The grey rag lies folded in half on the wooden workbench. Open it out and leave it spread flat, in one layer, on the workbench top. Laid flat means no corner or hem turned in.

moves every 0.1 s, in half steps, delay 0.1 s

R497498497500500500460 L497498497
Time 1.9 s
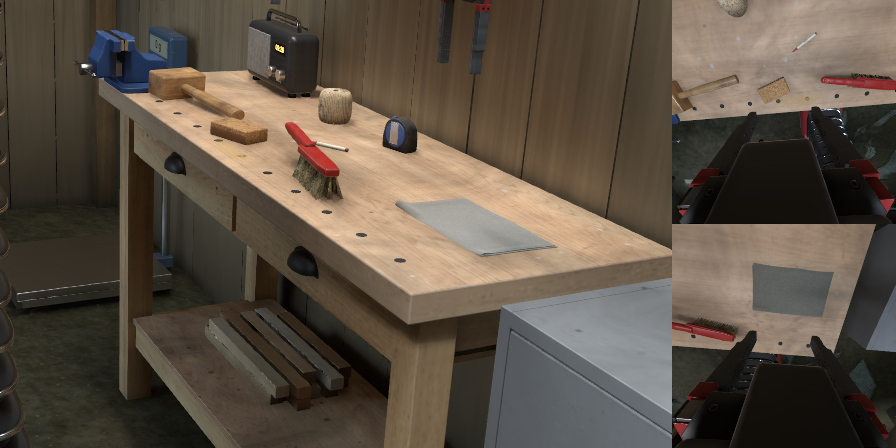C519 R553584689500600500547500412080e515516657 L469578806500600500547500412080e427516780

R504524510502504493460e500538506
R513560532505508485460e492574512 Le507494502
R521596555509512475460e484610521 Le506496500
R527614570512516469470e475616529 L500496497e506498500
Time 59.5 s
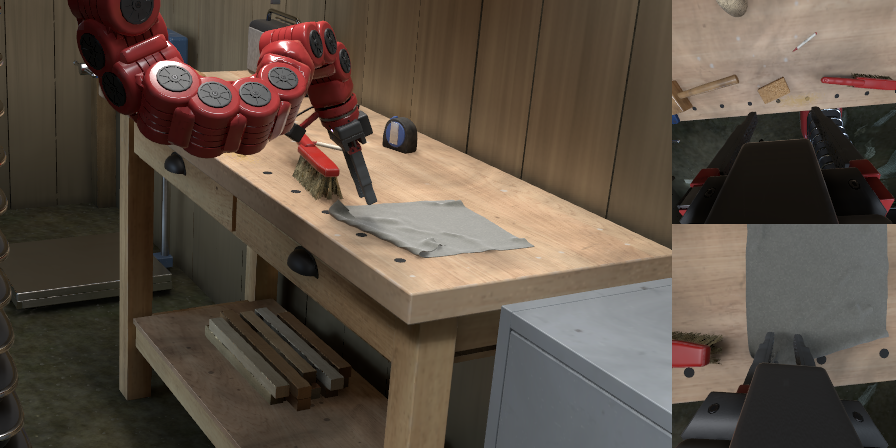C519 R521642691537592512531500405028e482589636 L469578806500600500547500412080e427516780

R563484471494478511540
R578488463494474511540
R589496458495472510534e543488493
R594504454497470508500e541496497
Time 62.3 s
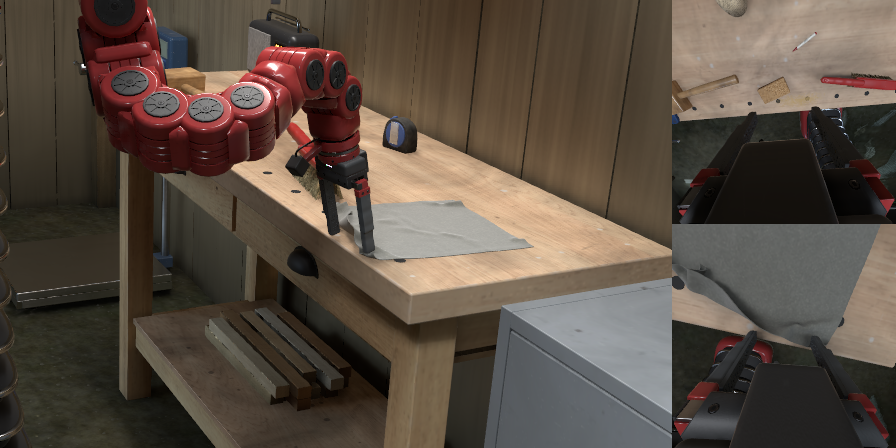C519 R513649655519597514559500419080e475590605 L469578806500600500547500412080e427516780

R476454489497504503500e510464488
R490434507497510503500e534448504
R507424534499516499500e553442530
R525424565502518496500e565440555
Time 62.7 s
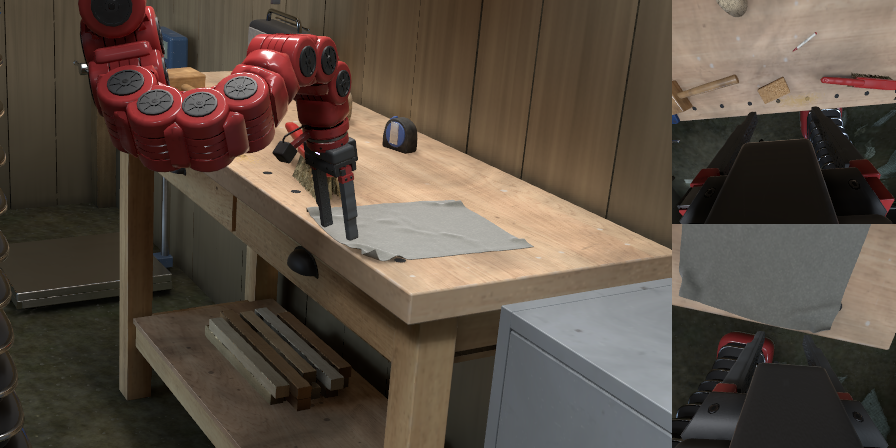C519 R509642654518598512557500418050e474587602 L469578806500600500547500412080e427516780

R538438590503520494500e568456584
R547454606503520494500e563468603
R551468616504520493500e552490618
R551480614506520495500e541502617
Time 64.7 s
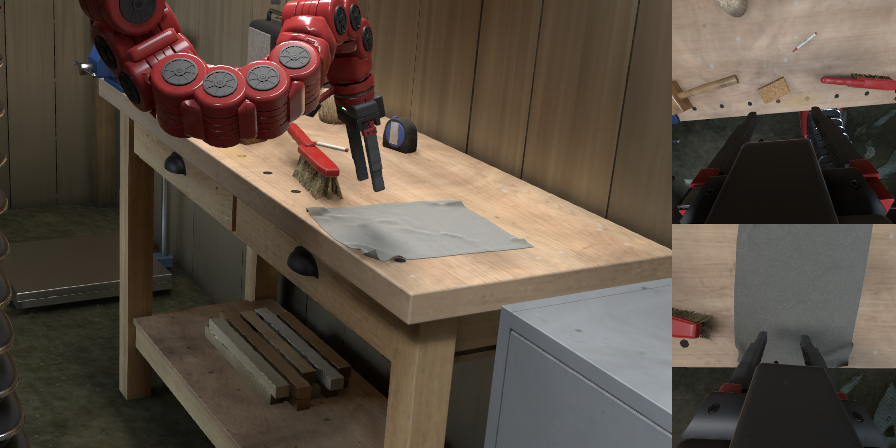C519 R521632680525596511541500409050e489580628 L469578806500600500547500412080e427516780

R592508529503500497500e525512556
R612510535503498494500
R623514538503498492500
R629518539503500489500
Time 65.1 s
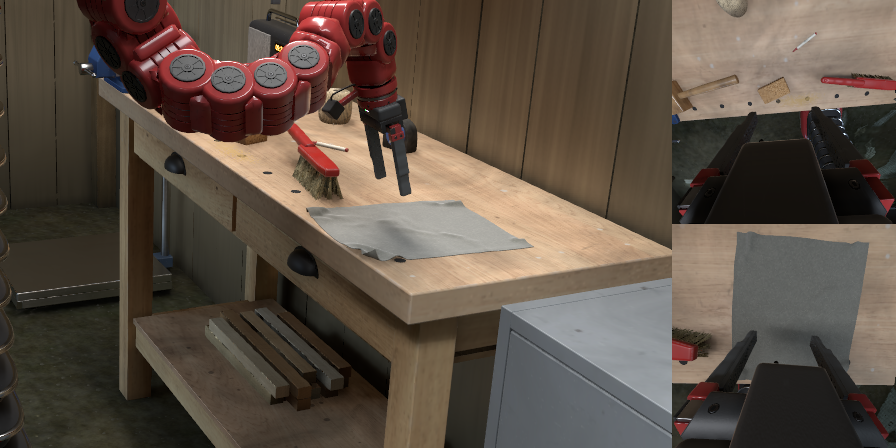C519 R533633684525596513541502409080e492581634 L469578806500600500547500412080e427516780

R632520539505500485500
R630526537505500482500
R627540537508500473500
R619550537510500469500
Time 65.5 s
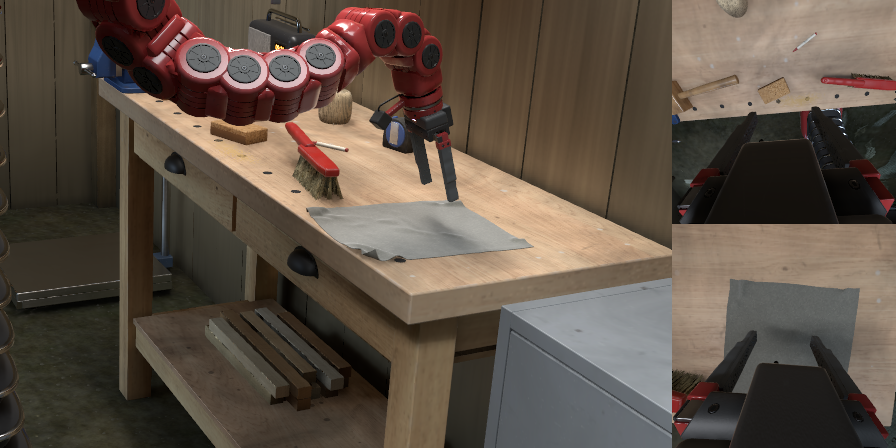C519 R553636690529594516541502409080e496581648 L469578806500600500547500412080e427516780

R590558526507500472500
R559556516
R528552507
R511544503
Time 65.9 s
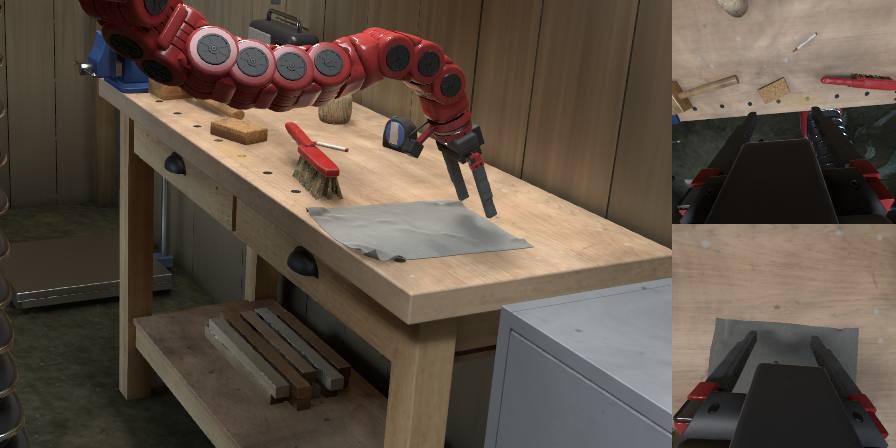C519 R569644696540590520541502409080e498584658 L469578806500600500547500412080e427516780

R504528502
R504514502
R513508505502500496500
R522508509502500496500
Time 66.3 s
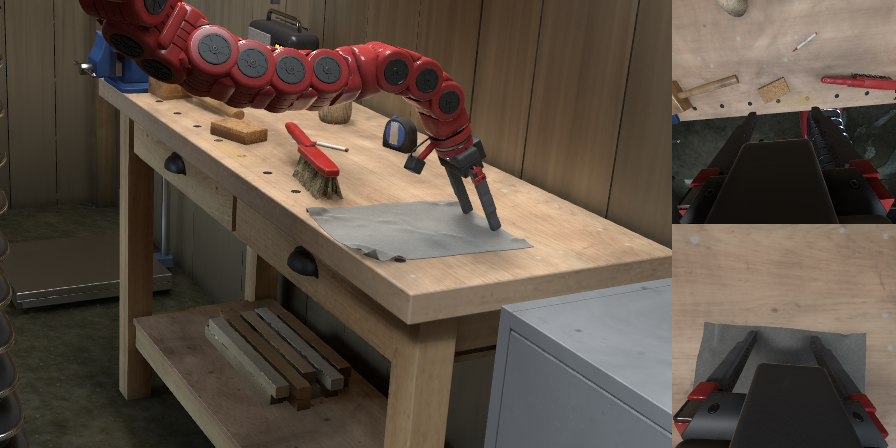C519 R571649696542589519541500409080e497587660 L469578806500600500547500412080e427516780

R532508514503500494500
R535508517503500494500
R536508518503498494500
R536504518503498494500
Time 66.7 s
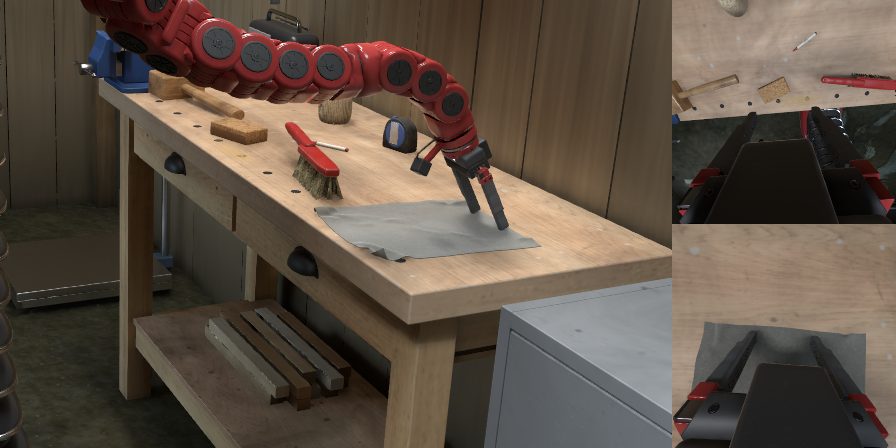C519 R575649698545587520541500409080e498585664 L469578806500600500547500412080e427516780

R528492512
R512476508501500499490
R492450494497500506490
R468428480494500514471
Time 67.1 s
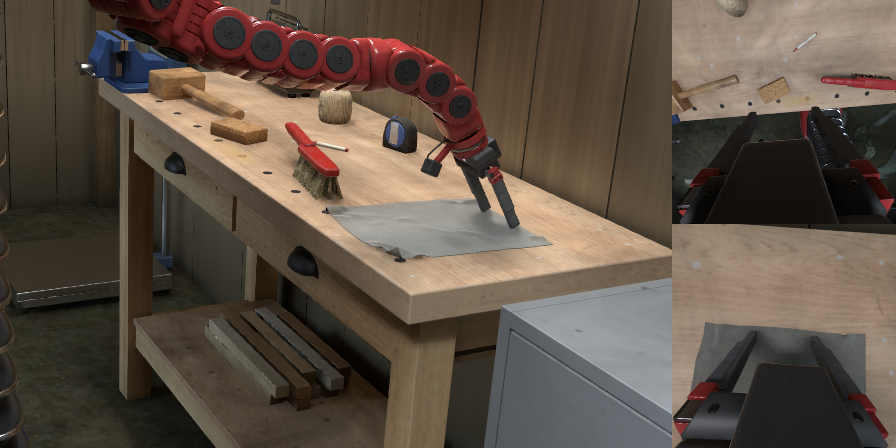C519 R580649701546586522542500409079e501581669 L469578806500600500547500412080e427516780

R438418462489500524500
R411422449486498529500
R392436437488498531500
R381452428488498528500e482480413
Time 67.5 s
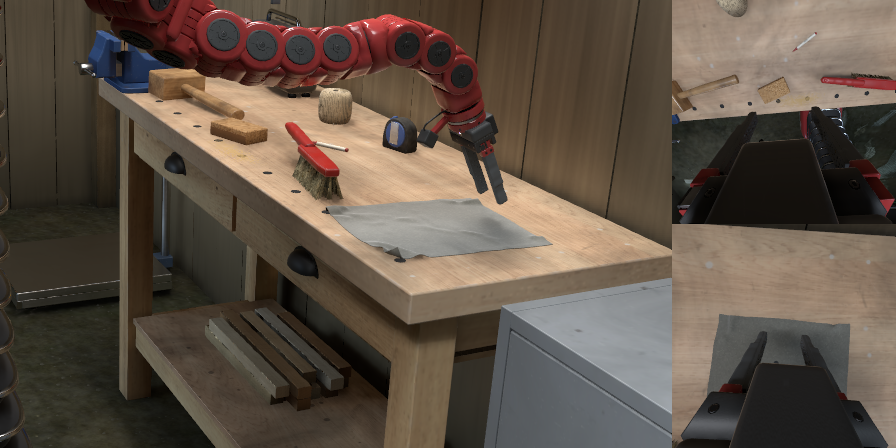C519 R573638697539590518542500409050e500577664 L469578806500600500547500412080e427516780

R378464428492498521500
R377476429
R376486432495496510500
R375496433
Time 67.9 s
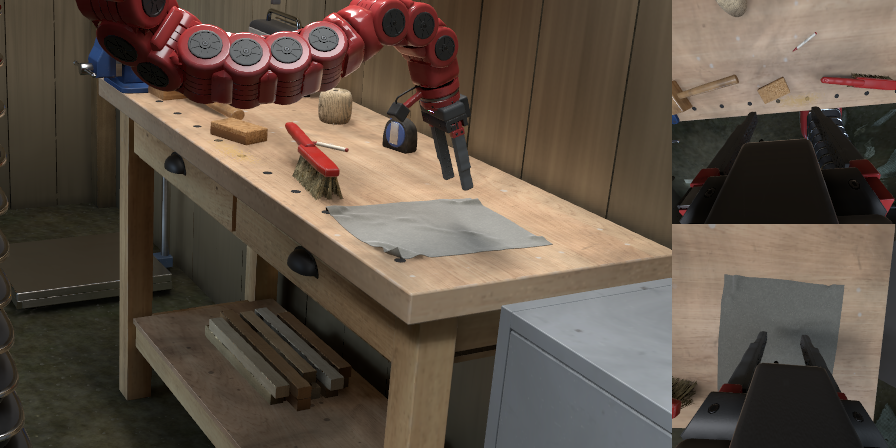C519 R556631687530594514542500409050e497575647 L469578806500600500547500412080e427516780

R389504442e480512399 Le503498500
R421504459 L499498499
hold
hold
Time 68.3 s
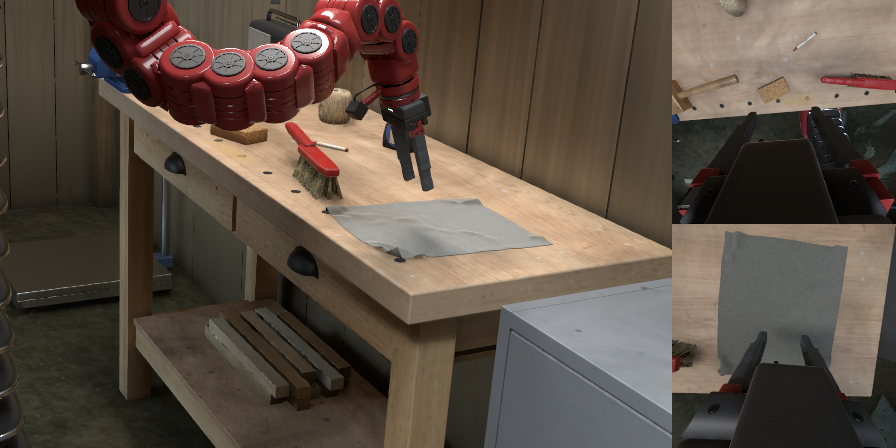C519 R539630678529595513543499410050e493576630 L469578806500600500547500412080e427516780

hold
hold
hold
R508510471497494503460e504516493 Le501498499
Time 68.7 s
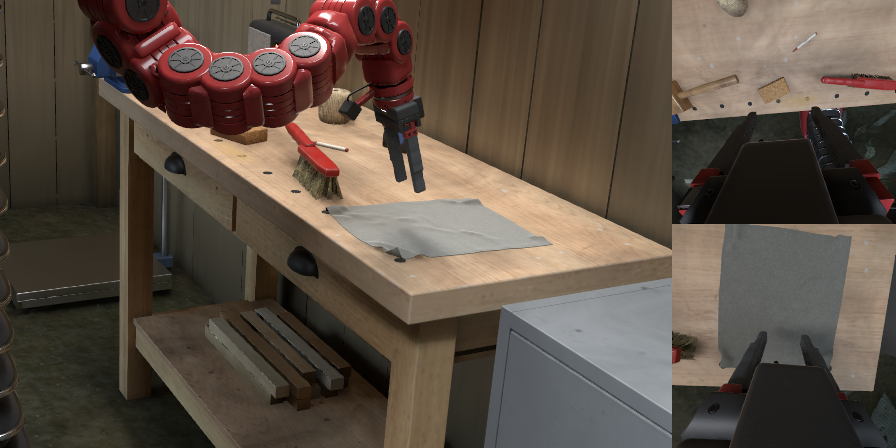C519 R537631677527595513544500410050e492576628 L469578806500600500547500412080e427516780

R519520444496488504460e506530483
R530532418493482507460e507538466
R536542404494478508468
R536556401497476508500
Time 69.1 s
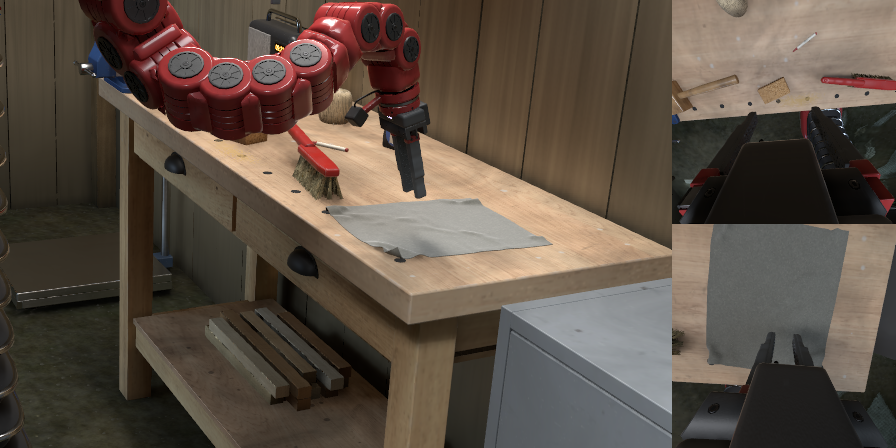C519 R539633671524596512548499412018e493579625 L469578806500600500547500412080e427516780

R533570406498474507500
R522570433
R510564458
R499546479
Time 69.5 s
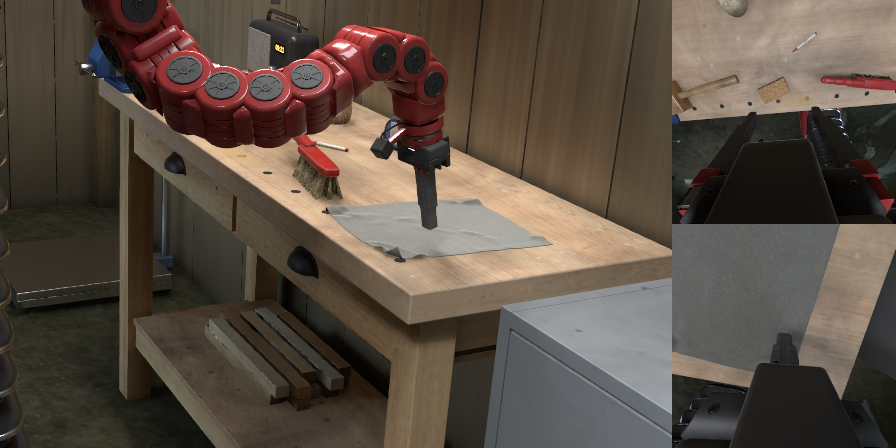C519 R545643658518597514559501419000e493585619 L469578806500600500547500412080e427516780

R491530487
R475514482
R459506473
R447502464500500500500e465518453
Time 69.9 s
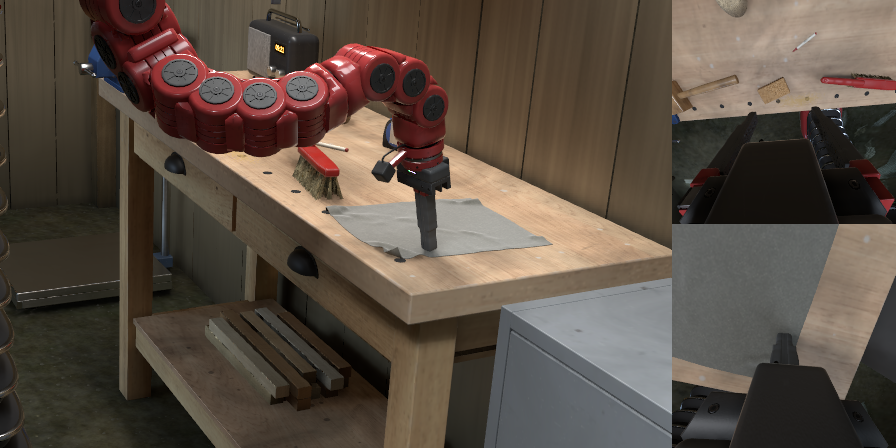C519 R544649655518597514560500420000e491588617 L469578806500600500547500412080e427516780

R441500460
R439498458
R441498460
R441498460
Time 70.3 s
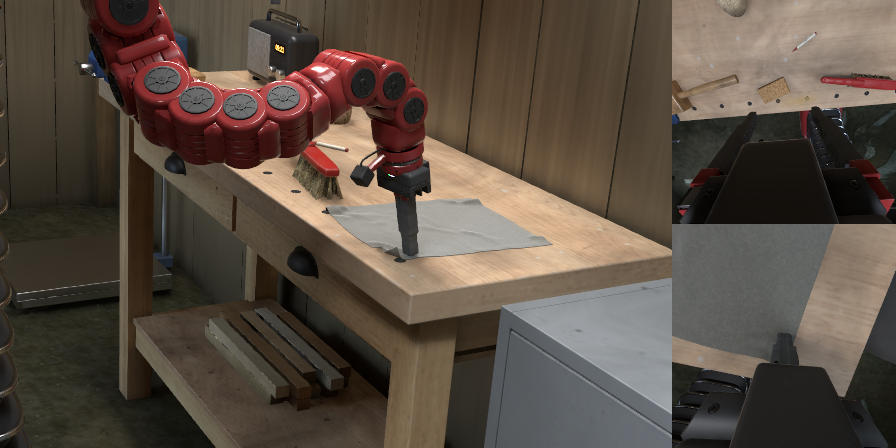C519 R536650649518597513560499420000e485590609 L469578806500600500547500412080e427516780

R442496461
R450490467
R462478480501500501500
R476462509501512501500e502478496
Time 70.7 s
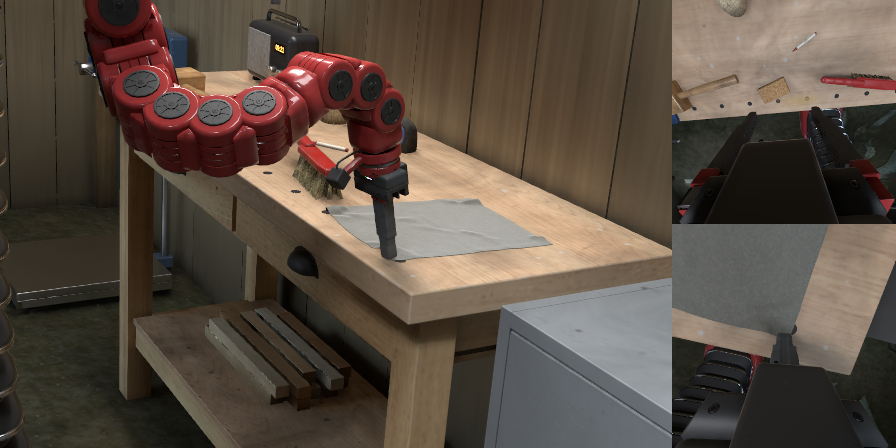C519 R527649644519597513560499420000e478591602 L469578806500600500547500412080e427516780

R484452539501524501500e522470523
R486454576501536501500e534464551
R484464603501544501500e538476579
R482476621500548500500e539486603
